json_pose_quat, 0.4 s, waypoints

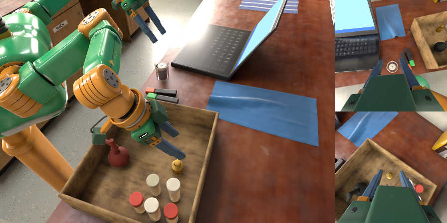R 350 -364 141, 49 -9 -87, -18 -98 1, 50. L 455 19 187, 39 -46 -80, -77 -64 0, 48. Camera 257 -608 549, 20 63 -75, 92 -38 -7
{"right": {"position": [0.350, -0.364, 0.141], "rotation": [0.025, 0.963, -0.086, 0.254], "gripper": 0.050}, "left": {"position": [0.455, 0.019, 0.187], "rotation": [0.135, 0.860, -0.400, 0.288], "gripper": 0.048}}

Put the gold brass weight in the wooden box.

{"right": {"position": [0.351, -0.365, 0.142], "rotation": [0.024, 0.963, -0.088, 0.255]}, "left": {"position": [0.455, 0.019, 0.186], "rotation": [0.134, 0.860, -0.397, 0.290], "gripper": 0.047}}
